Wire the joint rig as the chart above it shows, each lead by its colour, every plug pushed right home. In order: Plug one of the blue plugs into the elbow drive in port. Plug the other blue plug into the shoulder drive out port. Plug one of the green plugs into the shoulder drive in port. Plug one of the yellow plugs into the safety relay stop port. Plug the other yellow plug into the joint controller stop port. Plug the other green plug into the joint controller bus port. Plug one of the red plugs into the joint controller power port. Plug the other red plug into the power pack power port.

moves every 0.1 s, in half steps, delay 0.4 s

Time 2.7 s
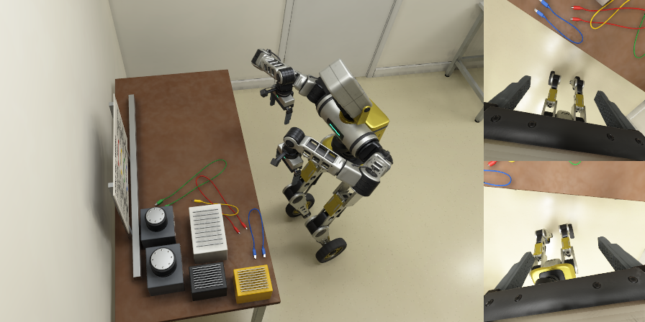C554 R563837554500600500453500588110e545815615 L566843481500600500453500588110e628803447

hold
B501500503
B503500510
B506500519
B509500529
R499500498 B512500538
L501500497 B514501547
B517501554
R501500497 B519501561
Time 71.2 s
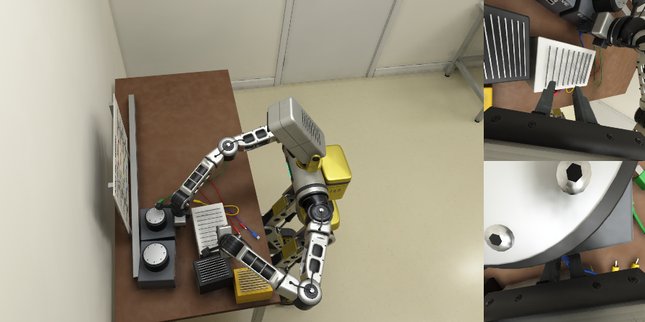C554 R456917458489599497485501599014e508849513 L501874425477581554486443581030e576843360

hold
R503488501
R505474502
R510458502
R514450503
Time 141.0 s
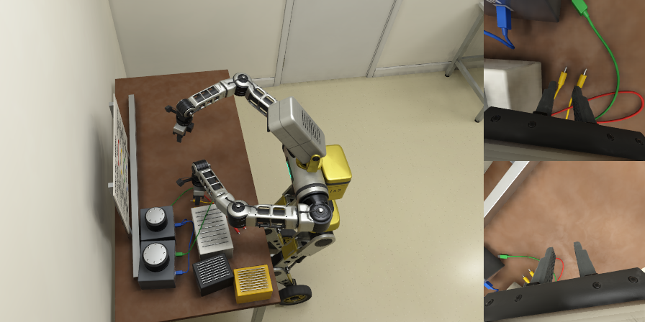C554 R454878550484598506534500594033e521829589 L475914488491598484495515599028e520849437

L499512498502498499500
L499520498504496498500
L499524498504494498500
L499526498506494498500
L498526496505496496503
L500526496503498497500
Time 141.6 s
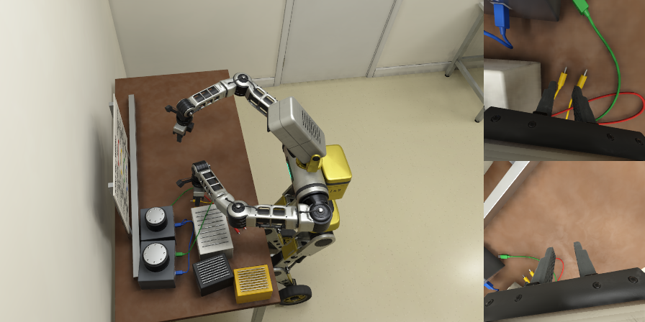C554 R454878550484598506534500594033e521829590 L475916488491598485494514599028e520850437

L501524497502498499496
L498522496
L498520496
L500516500
L500510500
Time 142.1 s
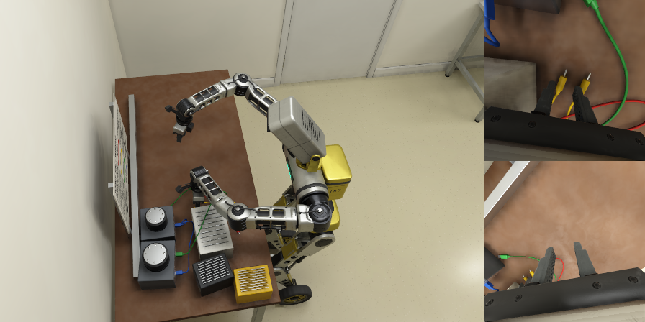C554 R454878550484598506534500594033e521829589 L475923487494599488490511599030e520854437

L500506500
hold
hold
L500500500500500500473
hold
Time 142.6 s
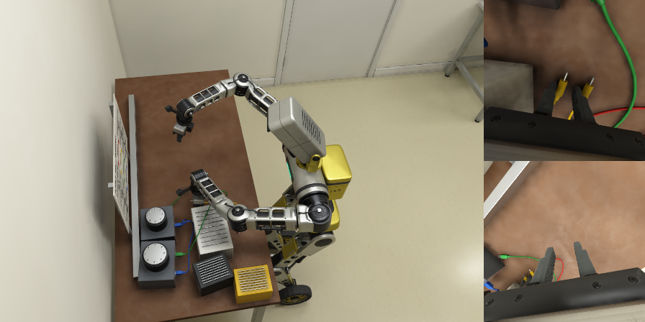C554 R454878550484598506534500594033e521829589 L475927486494599489490511599027e521856437

hold
hold
hold
hold
hold
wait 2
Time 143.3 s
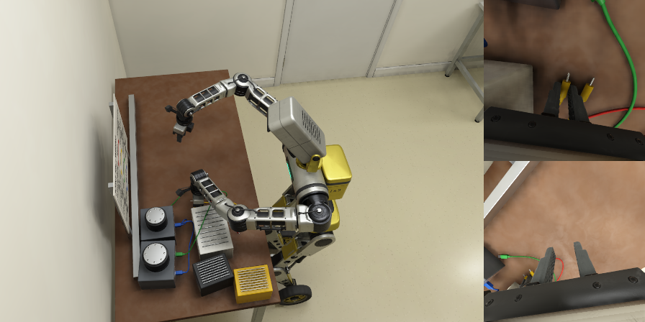C554 R454878550484598506534500594033e521829589 L475927486494599489490511599012e521856437

hold
R500496500e502490499 L500496500
R500484500e502476499 L500484500e500484500
R500466500e500464500 L500466500e500466500
R500452500e500456500 L500452500e500454500
R500448500e500452500 L500446500e499450498
R500446500e500452500 L500446500e499450498
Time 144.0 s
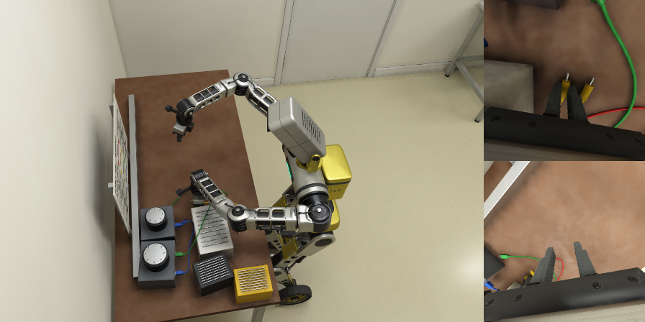C554 R454877550484598506534500594033e521828589 L475927486494599489490511599012e521856437

R500452500e500454500 L500452500e499452498
R500462500e500458500 L500462500e500458500
R500476500e501466502 L500474500e502468504
R500490500 L500490500
hold
